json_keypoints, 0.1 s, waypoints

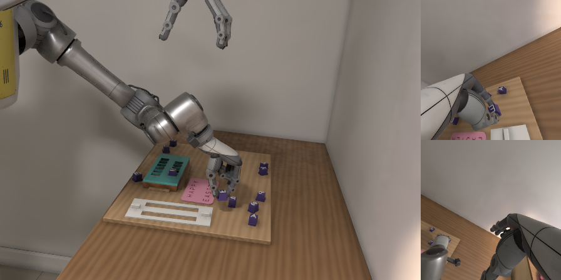R 630 4 1321, 0 0 -100, 100 0 0, 104, tips 9 -10 133, 25 112 135, 7 113 135, -11 113 131. L 695 139 931, 0 0 -100, -87 -50 0, 7, tips 16 -34 135, 17 -65 136, 7 -49 68, -11 -47 60. Base. Camera 901 -885 1431, -22 92 -33, 96 27 9
{"right": {"points": [630.5, 4.4, 1441.4, 568.3, 4.3, 1321.6, 692.0, 4.4, 1321.2], "thumb": [8.8, -9.9, 133.1], "index": [24.9, 112.2, 134.9], "middle": [6.5, 112.7, 135.3], "ring": [-11.4, 113.1, 131.4]}, "left": {"points": [694.7, 139.2, 1050.6, 683.6, 132.3, 930.5, 706.7, 145.5, 930.6], "thumb": [15.8, -34.3, 134.5], "index": [16.9, -65.4, 135.6], "middle": [6.9, -48.8, 67.6], "ring": [-11.1, -46.8, 60.4]}, "base": [0.0, 0.0, 0.000]}

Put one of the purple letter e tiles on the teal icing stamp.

{"right": {"points": [630.4, 4.6, 1441.4, 568.3, 4.5, 1321.5, 692.0, 4.5, 1321.3]}, "left": {"points": [664.5, 156.8, 1064.0, 655.2, 152.0, 944.0, 673.1, 161.0, 944.0], "thumb": [16.7, -46.8, 130.6], "index": [18.7, -53.1, 131.7], "middle": [6.9, -48.3, 68.0], "ring": [-11.1, -46.2, 60.4]}, "base": [-0.3, 0.0, 0.000]}
